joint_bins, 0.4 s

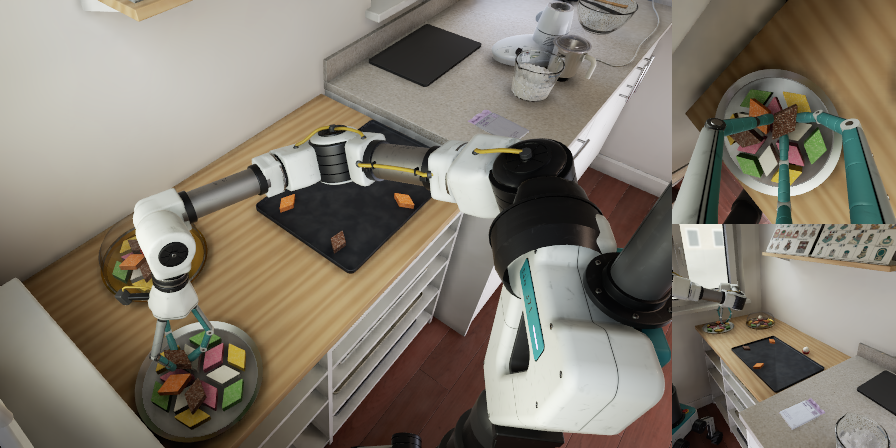R joints 64 36 -69 80 -105 79 -37, 601 -83 48, 9 23 -97, -23 -94 -24, 33, tips 0 -23 199, 22 13 199, -17 10 199. Torso joints 436. Base. Camera 243 302 915, 8 -66 -74, -99 -12 0

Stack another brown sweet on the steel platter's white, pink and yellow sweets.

127 128 128 128 128 127 128 27 128 128 128 128 128 128 128 128 128 128 128 128 128
